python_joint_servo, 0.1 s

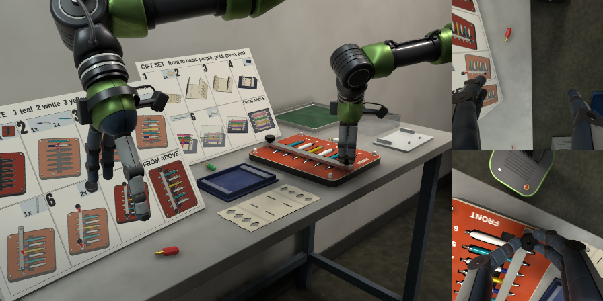R joints -66 27 53 -32 -100 -61, 333 218 61, -5 2 -100, -59 81 5, 16, tips 0 -17 145, 12 16 145, -12 15 146. L joints 71 53 29 -38 -95 -70, 224 843 186, -1 0 -100, -100 2 1, 126, tips 0 75 145, 12 -74 147, -12 -74 147. Torso joints 816. Base. Camera -320 1050 449, 76 -55 -34, -58 -81 -1
right.servo_j([-1.145, 0.473, 0.933, -0.550, -1.753, -1.070])
right.gripper.move(0.016)
right.move_thumb(0.000, -0.017, 0.145)
right.move_index(0.012, 0.016, 0.145)
right.move_middle(-0.012, 0.015, 0.146)
left.servo_j([1.238, 0.920, 0.500, -0.664, -1.653, -1.228])
left.gripper.move(0.126)
left.move_thumb(0.000, 0.075, 0.145)
left.move_index(0.012, -0.074, 0.147)
left.move_middle(-0.012, -0.074, 0.147)
torso.move(0.816)
base.move(0.000, 0.000, 0.000)

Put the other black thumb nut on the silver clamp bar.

right.servo_j([-1.102, 0.561, 0.786, -0.335, -1.911, -0.616])
right.gripper.move(0.001)
right.move_thumb(0.000, -0.011, 0.143)
right.move_index(0.012, 0.009, 0.143)
right.move_middle(-0.012, 0.013, 0.145)
left.servo_j([1.238, 0.922, 0.496, -0.664, -1.652, -1.228])
